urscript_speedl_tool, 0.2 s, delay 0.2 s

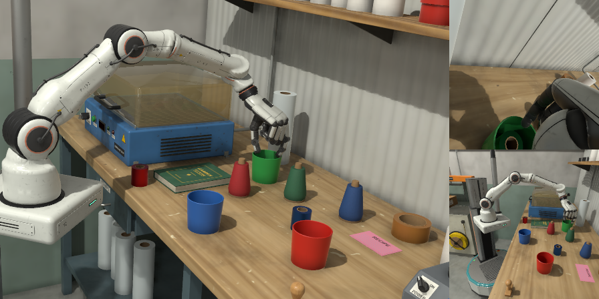R 194 610 1871, 0 100 0, 94 0 -34, 32, tips 21 30 176, 21 102 178, 9 64 89, -15 61 80, -31 60 73. Camera 715, 2 31 95, 100 -8 0

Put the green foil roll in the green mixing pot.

speedl(in_tool([-0.001, -0.003, -0.033, 0.00, 0.00, 0.00]), a=5)
rq_move(183)
set_thumb([0.000, -0.023, -0.001])
set_index([0.001, 0.028, -0.001])
set_middle([0.000, -0.003, 0.016])
set_ring([0.000, -0.002, 0.015])
set_little([-0.001, -0.005, 0.003])
